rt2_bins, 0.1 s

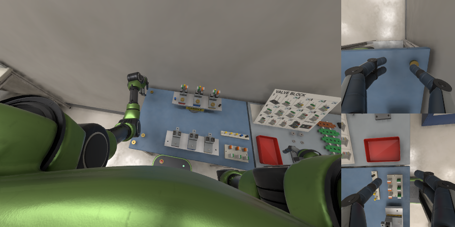R 241 -569 257, 7 -16 -98, -100 -6 -6, 69, tips 0 -44 146, 12 42 147, -12 42 147. L 646 336 83, -1 0 -100, 99 -12 -1, 49, tips 0 34 145, 12 -33 147, -12 -33 147. Base. Camera 94 11 884, 43 8 -90, 19 -98 0

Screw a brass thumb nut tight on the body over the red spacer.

0 128 128 128 128 128 128 114 128 128 128 128 128 128 128 128 128 136 124 119 128 129 127 156 128 128 128 128 128 128 128 128 128 128 128 128
